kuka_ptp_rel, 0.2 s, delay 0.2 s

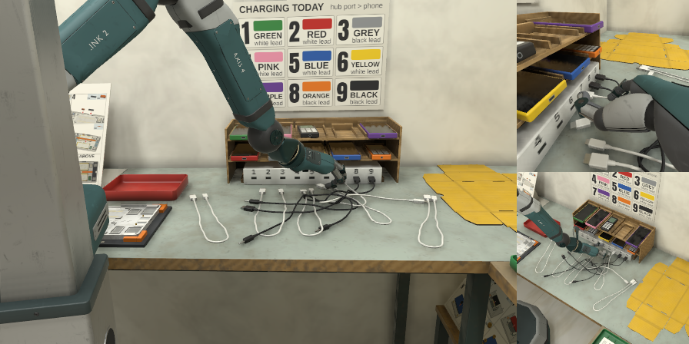R joints 63 42 110 -24 55, 385 -548 850, 63 -15 -76, -23 -97 0, 20, tips 60 57 104, 17 110 117, 3 74 122. Torso joints 585. Base. Camera -589 -264 1178, 95 -14 -29, -15 -99 -3

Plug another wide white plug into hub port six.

GRIP(25.1)
SET_thumb({thumb_x 9.7, thumb_y -4.3, thumb_z 0.8})
SET_index({index_x -1.7, index_y -6.8, index_z 7.0})
SET_middle({middle_x -0.6, middle_y -5.6, middle_z 6.6})
